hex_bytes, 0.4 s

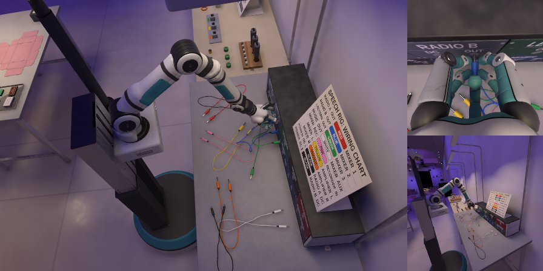R 197 1240 844, 67 74 2, -58 54 -61, 24, tips 0 -25 147, 24 -8 147, 5 13 145, 12 -17 93, -16 -1 145. Base. Camera 2225, -11 84 53, 99 13 0

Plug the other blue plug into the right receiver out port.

8007FF805800800800D3280080080080080080089889D84C80080080072E7B384C800800800
